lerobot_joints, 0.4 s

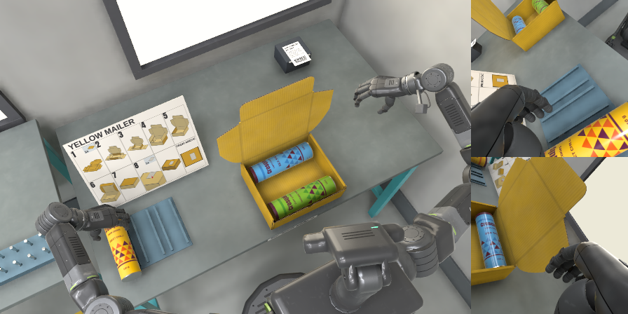R joints 53 78 -27 88 111 -76 -38, 459 -434 1073, 12 13 -98, 70 70 17, 60, tips 15 9 124, 21 84 125, 4 84 126, -12 85 122, -28 87 109. L joints 83 57 -76 50 115 -95 -95, 498 457 942, 0 7 -100, -1 100 7, 74, tips 15 -2 124, 21 -91 125, 4 -91 125, -13 -92 122, -27 -93 108. Torso joints 288. Base. Camera -20 232 2112, 44 -18 -88, -44 -90 -4
{"right_j1.pos": 52.7, "right_j2.pos": 78.0, "right_j3.pos": -27.1, "right_j4.pos": 88.3, "right_j5.pos": 110.7, "right_j6.pos": -76.3, "right_j7.pos": -38.2, "right_grip.pos": 62, "right_thumb_x.pos": 15.0, "right_thumb_y.pos": 9.5, "right_thumb_z.pos": 124.1, "right_index_x.pos": 21.0, "right_index_y.pos": 84.3, "right_index_z.pos": 125.3, "right_middle_x.pos": 4.0, "right_middle_y.pos": 84.5, "right_middle_z.pos": 125.5, "right_ring_x.pos": -12.3, "right_ring_y.pos": 85.0, "right_ring_z.pos": 121.7, "right_little_x.pos": -27.9, "right_little_y.pos": 87.1, "right_little_z.pos": 108.8, "left_j1.pos": 83.1, "left_j2.pos": 57.2, "left_j3.pos": -76.1, "left_j4.pos": 50.4, "left_j5.pos": 115.0, "left_j6.pos": -95.0, "left_j7.pos": -95.3, "left_grip.pos": 77, "left_thumb_x.pos": 14.8, "left_thumb_y.pos": -2.0, "left_thumb_z.pos": 124.4, "left_index_x.pos": 21.4, "left_index_y.pos": -90.6, "left_index_z.pos": 125.4, "left_middle_x.pos": 3.7, "left_middle_y.pos": -90.8, "left_middle_z.pos": 125.1, "left_ring_x.pos": -12.7, "left_ring_y.pos": -91.7, "left_ring_z.pos": 121.7, "left_little_x.pos": -27.3, "left_little_y.pos": -93.3, "left_little_z.pos": 107.7, "t1.pos": 287.8, "forward.pos": 0.0, "left.pos": 0.0, "turn_left.pos": 0.0}

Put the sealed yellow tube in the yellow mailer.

{"right_j1.pos": 52.7, "right_j2.pos": 78.0, "right_j3.pos": -27.1, "right_j4.pos": 88.3, "right_j5.pos": 110.7, "right_j6.pos": -76.3, "right_j7.pos": -38.2, "right_grip.pos": 62, "right_thumb_x.pos": 15.1, "right_thumb_y.pos": 9.5, "right_thumb_z.pos": 124.1, "right_index_x.pos": 21.4, "right_index_y.pos": 84.6, "right_index_z.pos": 125.3, "right_middle_x.pos": 4.1, "right_middle_y.pos": 83.9, "right_middle_z.pos": 125.4, "right_ring_x.pos": -12.4, "right_ring_y.pos": 85.3, "right_ring_z.pos": 121.7, "right_little_x.pos": -28.0, "right_little_y.pos": 87.2, "right_little_z.pos": 108.7, "left_j1.pos": 77.3, "left_j2.pos": 55.5, "left_j3.pos": -75.4, "left_j4.pos": 46.3, "left_j5.pos": 114.7, "left_j6.pos": -91.3, "left_j7.pos": -100.4, "left_grip.pos": 80, "left_thumb_x.pos": 14.8, "left_thumb_y.pos": -1.5, "left_thumb_z.pos": 124.4, "left_index_x.pos": 21.4, "left_index_y.pos": -92.6, "left_index_z.pos": 125.4, "left_middle_x.pos": 3.7, "left_middle_y.pos": -92.8, "left_middle_z.pos": 125.1, "left_ring_x.pos": -12.6, "left_ring_y.pos": -92.2, "left_ring_z.pos": 121.6, "left_little_x.pos": -27.3, "left_little_y.pos": -93.4, "left_little_z.pos": 108.0, "t1.pos": 287.8, "forward.pos": 0.0, "left.pos": 0.1, "turn_left.pos": 0.0}
